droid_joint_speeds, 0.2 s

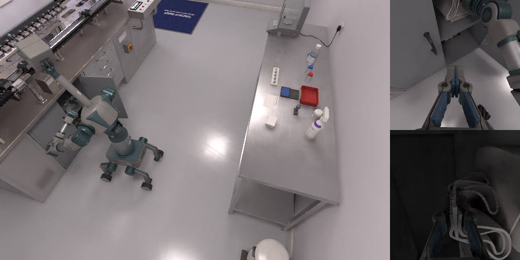R joints 49 -1 20 75 10 -22 71, 782 -377 508, 94 -20 -26, -26 5 -96, 10. L joints 84 13 -77 123 -156 86 -123, 495 -119 637, 56 -45 -69, -62 -78 1, 0. Torso joints 56. Base. Camera -874 923 2213, 12 -57 -81, -98 -21 0

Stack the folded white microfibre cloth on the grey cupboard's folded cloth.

[-0.10, 0.72, -0.51, -0.18, 0.92, -0.13, -0.08, 0.94, 0.00, 0.00, 0.00, 0.00, 0.00, 0.00, 0.00, 1.00, -0.001, 0.000, 0.000, 0.00]
